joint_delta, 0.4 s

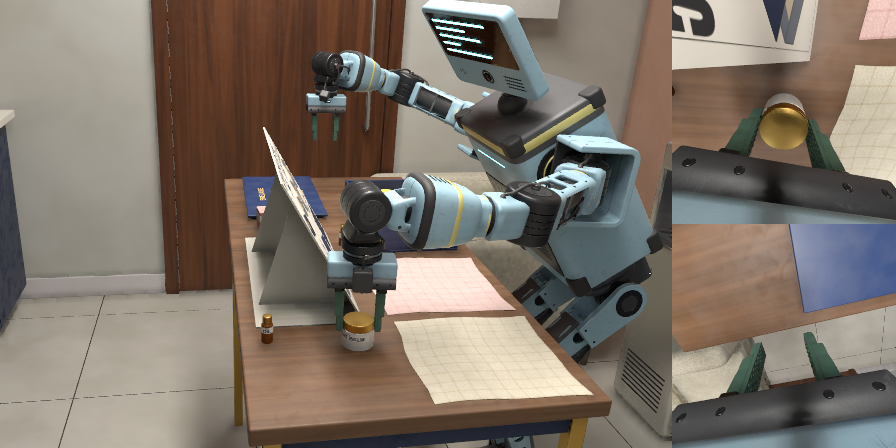R joints 143 61 -93 90 -80 105 -60, 525 -407 137, 0 0 -100, 100 -1 0, 48. L joints 126 49 -84 46 -95 98 -103, 620 533 40, 0 0 -100, -99 17 0, 53. Torso joints 321. Base. Camera 859 1498 589, -18 -92 -35, -98 18 4

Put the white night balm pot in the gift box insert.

R500500500501500500500500 L540511473520519521509490 B500500500
